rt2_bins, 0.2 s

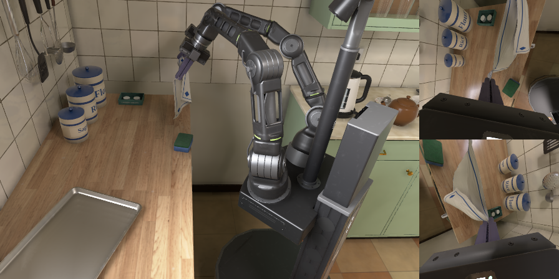R 692 -18 281, 45 44 -78, 55 55 63, 2. L 548 131 282, 36 35 -87, -62 -60 -50, 2. Camera -315 967 824, 52 -63 -58, -75 -66 5

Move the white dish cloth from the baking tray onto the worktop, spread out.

0 128 129 128 128 128 128 254 128 129 127 128 128 128 254
